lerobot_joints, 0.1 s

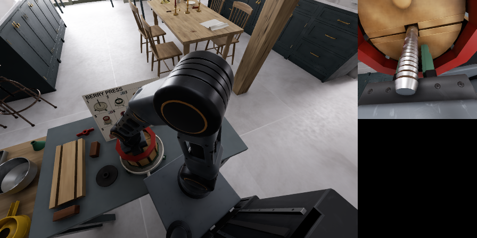R joints -33 3 140 0 36 -138, 298 154 941, 0 0 -100, -17 -99 0, 17. Torso joints 505. Base. Camera 0 127 1522, 48 -31 -82, -55 -84 0
{"j1.pos": -32.8, "j2.pos": 3.3, "j3.pos": 140.5, "j4.pos": 0.0, "j5.pos": 35.9, "j6.pos": -137.6, "grip.pos": 18, "t1.pos": 505.0, "forward.pos": 0.0, "left.pos": 0.0, "turn_left.pos": 0.0}

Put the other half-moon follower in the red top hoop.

{"j1.pos": -32.9, "j2.pos": 3.3, "j3.pos": 140.5, "j4.pos": 0.0, "j5.pos": 35.9, "j6.pos": -137.5, "grip.pos": 34, "t1.pos": 505.0, "forward.pos": 0.0, "left.pos": 0.0, "turn_left.pos": 0.0}
